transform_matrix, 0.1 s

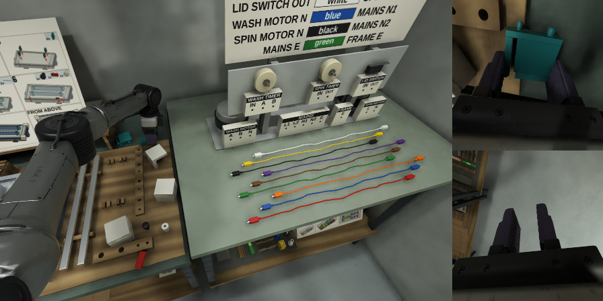R 303 -321 383, 39 0 -92, -1 -100 0, 25. L 460 694 17, -22 -8 -97, 57 80 -19, 55. Base. Head 44 48. Camera 217 54 623, 48 46 -74, 69 -72 0
right matrix: 0.921 -0.006 0.391 0.303 -0.005 -1.000 -0.004 -0.321 0.391 0.002 -0.921 0.383; gripper: 0.025
left matrix: -0.790 0.571 -0.222 0.460 0.598 0.798 -0.075 0.694 0.135 -0.192 -0.972 0.017; gripper: 0.055
base: 0.000 0.000 0.000
head: 0.761 0.840

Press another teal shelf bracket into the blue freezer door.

left matrix: -0.790 0.571 -0.222 0.460 0.598 0.798 -0.075 0.694 0.135 -0.192 -0.972 0.023; gripper: 0.046
head: 0.759 0.840
